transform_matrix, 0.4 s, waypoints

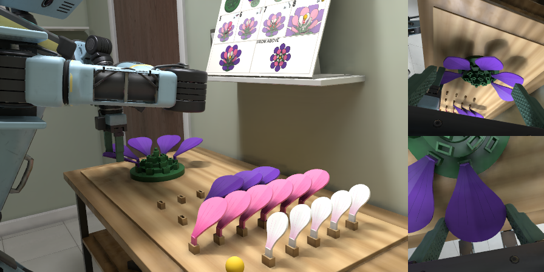R 318 -13 93, -3 -1 -100, 0 -100 1, 82. L 401 203 225, 2 -44 -90, 100 8 -2, 110. Base. Camera 3 -1014 351, 52 83 -21, 84 -53 -4
right matrix: 1.000 0.004 -0.029 0.318 0.004 -1.000 -0.005 -0.013 -0.029 0.005 -1.000 0.093; gripper: 0.082
left matrix: -0.081 0.996 0.020 0.401 0.893 0.082 -0.443 0.203 -0.443 -0.018 -0.896 0.225; gripper: 0.110
base: 0.000 0.000 0.000

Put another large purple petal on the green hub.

right matrix: 0.999 -0.002 -0.042 0.318 -0.002 -1.000 -0.012 -0.013 -0.042 0.013 -0.999 0.096; gripper: 0.092
